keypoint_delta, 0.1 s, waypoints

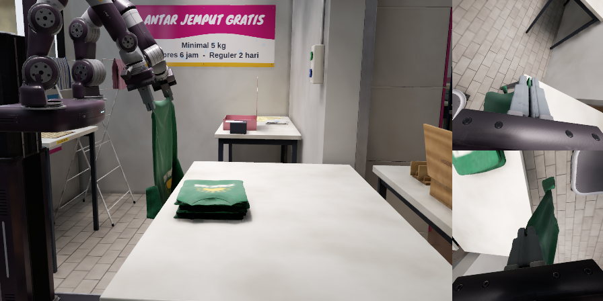R -256 117 1451, 31 94 12, -95 30 8, 3. L -236 104 1781, 16 74 66, 94 -32 13, 6. Base. Camera 400, 0 18 98, 100 -1 0

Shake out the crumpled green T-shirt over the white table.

R498500500496501500504499500 L497500500498501499506499501 B506500500
